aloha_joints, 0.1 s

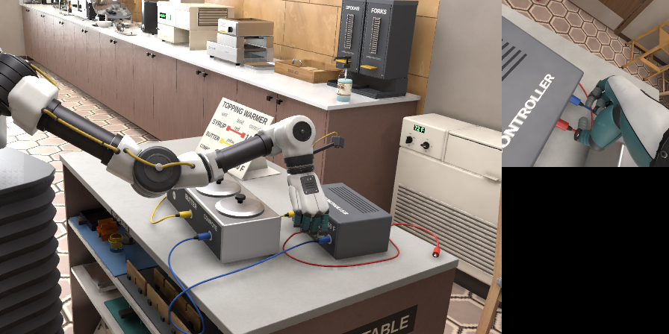R joints 44 42 58 9 -103 93, 456 -641 58, 18 19 -96, -46 -85 -26, 10, tips 18 29 106, 18 65 108, 7 44 74, -10 40 66, -22 40 58. Torso joints 318. Base. Camera -533 -1242 600, 74 58 -33, 63 -77 5
[0.761, 0.734, 1.020, 0.151, -1.797, 1.627, 0.11, 0.018, 0.029, 0.106, 0.018, 0.065, 0.108, 0.007, 0.044, 0.074, -0.010, 0.040, 0.066, -0.022, 0.040, 0.058, 0.318, 0.000, 0.000, 0.000]

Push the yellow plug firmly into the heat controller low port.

[0.774, 0.687, 1.065, 0.105, -1.855, 1.647, 0.11, 0.018, 0.029, 0.106, 0.017, 0.065, 0.108, 0.007, 0.044, 0.074, -0.010, 0.041, 0.066, -0.021, 0.040, 0.058, 0.318, 0.000, 0.000, 0.000]
